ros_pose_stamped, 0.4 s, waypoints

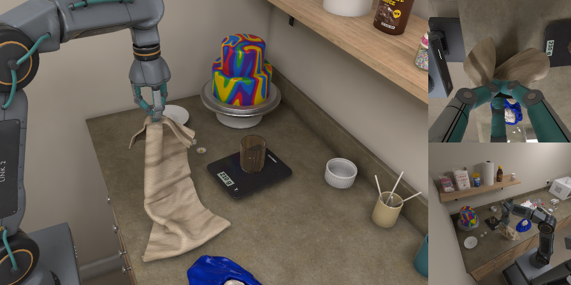R 446 191 288, 0 -7 -100, 88 -48 3, 0, tips 0 -4 148, 3 6 149, -11 4 147. Camera 253 -604 844, 32 71 -62, 92 -40 1
pose: {position: {x: 0.4461, y: 0.1911, z: 0.2880}, orientation: {x: 0.861, y: 0.508, z: -0.018, w: 0.029}}
gripper: {position: 0.0000}
thumb: {thumb_x: 0.0000, thumb_y: -0.0037, thumb_z: 0.1481}
index: {index_x: 0.0028, index_y: 0.0056, index_z: 0.1486}
middle: {middle_x: -0.0112, middle_y: 0.0041, middle_z: 0.1468}

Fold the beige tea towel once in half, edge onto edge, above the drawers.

pose: {position: {x: 0.4463, y: 0.2363, z: 0.2460}, orientation: {x: 0.853, y: 0.521, z: -0.021, w: 0.037}}
gripper: {position: 0.0403}
thumb: {thumb_x: 0.0000, thumb_y: 0.0253, thumb_z: 0.1276}
index: {index_x: -0.0300, index_y: -0.0174, index_z: 0.1160}
middle: {middle_x: 0.0212, middle_y: -0.0122, middle_z: 0.1205}
